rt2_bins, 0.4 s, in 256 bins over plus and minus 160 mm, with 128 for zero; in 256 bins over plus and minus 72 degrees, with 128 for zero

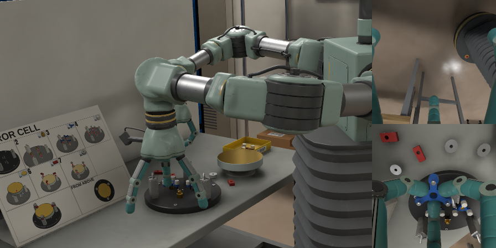R 513 -329 112, 0 0 -100, -71 70 0, 16, tips 0 -16 132, 13 7 132, -14 8 132. L 535 284 213, 0 0 -100, 0 -100 0, 142, tips 0 82 147, 71 -41 147, -71 -41 147. Base. Camera 491 1294 647, 0 -96 -27, -100 2 -6

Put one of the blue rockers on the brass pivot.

0 130 210 123 128 128 130 253 128 128 128 128 128 128 128 128 128 128 128 128 128 128 128 0 128 128 128 128 128 128 128 128 128 128 128 128
